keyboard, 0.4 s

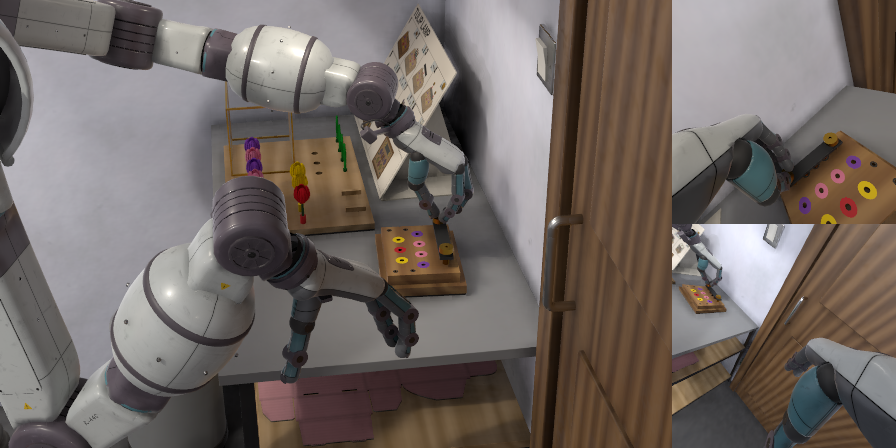R -16 811 1116, 0 100 0, 91 0 42, 119, tips 21 -13 152, 30 130 154, 6 130 155. L 153 979 1778, 0 100 1, -99 0 12, 1, tips 21 -51 150, 34 -70 152, 9 -75 154. Base. Camera 1068, -2 49 87, 100 3 0

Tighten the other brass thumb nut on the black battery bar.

L> d1 w2 e24 x1 thumb -1 10 4 index 1 -5 2 middle 0 -4 2
